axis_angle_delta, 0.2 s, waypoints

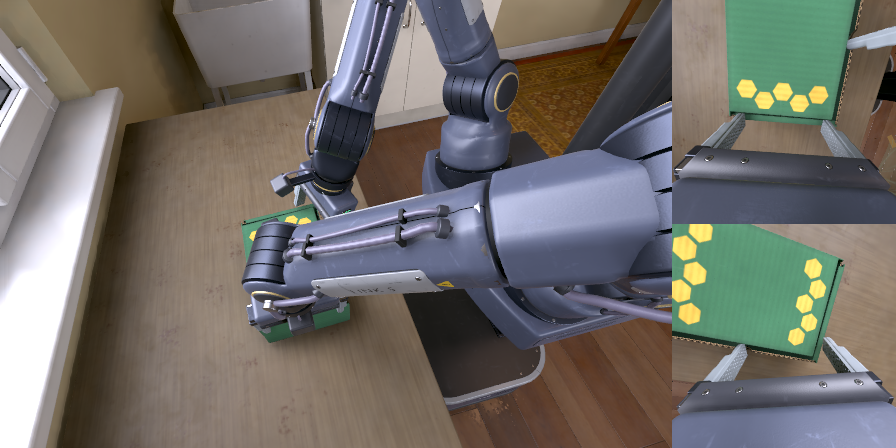R 432 -58 90, 25 -9 -96, 34 -92 17, 110. L 490 114 87, 1 -14 -99, -100 -3 0, 110. Base. Camera 460 332 612, -10 -58 -81, -97 24 -5

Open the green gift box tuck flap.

right position: 0.6 -0.1 0.1; rotation: 0.33 -0.63 -0.70 0.1
left position: 0.0 0.1 -1.0; rotation: 0.99 0.11 0.07 0.3
base: 0.0 0.1 0.0
